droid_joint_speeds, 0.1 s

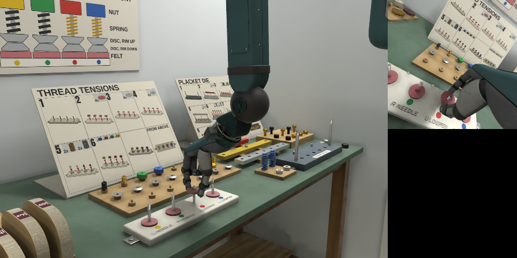R joints -6 71 113 -43 14, 527 74 54, 3 15 -99, 100 -8 2, 16, tips 15 25 125, 16 68 125, 6 44 67. Torso joints 854. Camera -18 574 341, 72 -66 -20, -68 -74 0

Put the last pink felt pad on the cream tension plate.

[0.00, -0.18, 0.15, 0.03, 0.00, 0.99, 0.000, 0.000, 0.000, 0.000, 0.000, 0.000, 0.000, 0.000, 0.000, -0.080]
